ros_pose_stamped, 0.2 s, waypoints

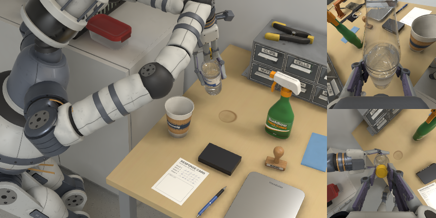R 533 34 255, 23 28 -93, 13 -96 -26, 30. L 567 67 120, 17 -69 -71, -97 2 -24, 57. Camera 96 -1191 1186, 18 72 -67, 97 -23 2
right_pose: {position: {x: 0.5330, y: 0.0344, z: 0.2553}, orientation: {x: -0.981, y: -0.048, z: -0.126, w: 0.138}}
right_gripper: {position: 0.0295}
left_pose: {position: {x: 0.5674, y: 0.0674, z: 0.1203}, orientation: {x: 0.614, y: -0.689, z: 0.338, w: 0.182}}
left_gripper: {position: 0.0572}

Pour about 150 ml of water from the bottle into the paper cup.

right_pose: {position: {x: 0.5318, y: 0.0329, z: 0.2579}, orientation: {x: -0.965, y: -0.182, z: -0.143, w: 0.121}}
right_gripper: {position: 0.0201}
left_pose: {position: {x: 0.5675, y: 0.0680, z: 0.1201}, orientation: {x: 0.617, y: -0.688, z: 0.336, w: 0.182}}
left_gripper: {position: 0.0480}
